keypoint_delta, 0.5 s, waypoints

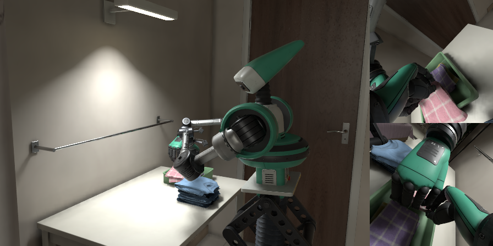R -27 479 1724, -2 100 -3, -47 -3 -88, 0, tips 15 36 124, 21 49 125, 5 50 125, -13 47 122, -27 49 109. L 41 480 1688, -17 97 14, -47 5 -88, 0, tips 16 -44 124, 21 -63 125, 4 -54 127, -12 -53 121, -27 -55 109. Base. Camera 1414, 0 15 99, 100 -1 0

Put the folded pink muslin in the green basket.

R525519540501500499501500499t502518494i499490496m500495498r500500500l500501500 L525519536503500507503498507t501486494i500505498m501509496r500501500l500501500 B500500500
